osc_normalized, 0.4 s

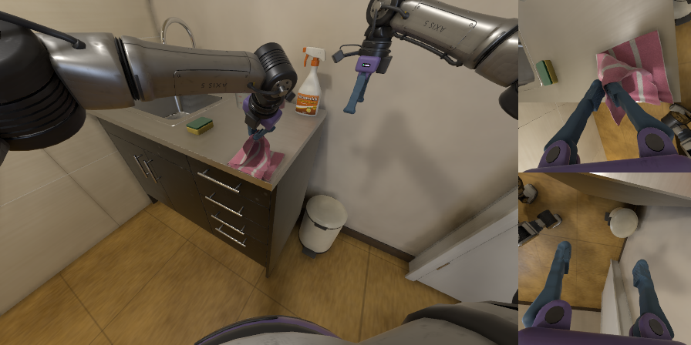R 562 -431 1074, 0 0 -100, 65 -76 0, 99. L 566 -123 1013, 53 4 -85, -64 -63 -43, 1. Camera 121 -21 1263, 72 -19 -67, -25 -97 0

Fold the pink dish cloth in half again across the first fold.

[0.000, 0.000, 0.000, 0.000, 0.000, 0.000, -0.99, -0.108, -0.104, -0.103, 0.000, 0.000, 0.000, 1.00]
